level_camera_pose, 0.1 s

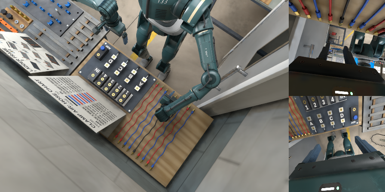R -144 863 484, 0 100 0, -79 0 62, 110. L 191 1108 222, 49 61 62, -78 0 62, 42. Base. Camera 1208, 0 98 19, 100 0 0
R464716371500600500421500562110 L548777305549561562422500562042 B500500500

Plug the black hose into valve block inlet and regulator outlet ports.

L548782305549561562422500562030
